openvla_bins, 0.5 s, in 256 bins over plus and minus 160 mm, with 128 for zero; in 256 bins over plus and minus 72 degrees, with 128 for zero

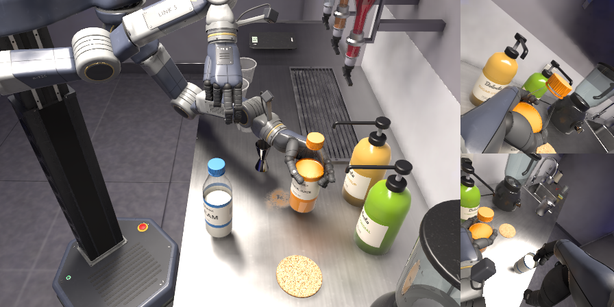R 2 -98 813, 0 73 68, 6 68 -73, 55, tips 15 12 124, 24 81 125, 6 82 125, -10 40 66, -21 39 60. L 178 56 828, 5 84 -54, -100 4 -3, 42, tips 15 -25 122, 21 -92 127, 4 -72 124, -13 -83 122, -28 -87 109. Camera 749, 0 -74 -67

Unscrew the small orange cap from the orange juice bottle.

128 128 128 128 128 128 146 128 128 128 128 128 128 128 128 128 128 128 128 128 128 128 75 86 153 128 138 136 72 127 129 129 128 128 128 128 128 128 128 128 128 128 128 128
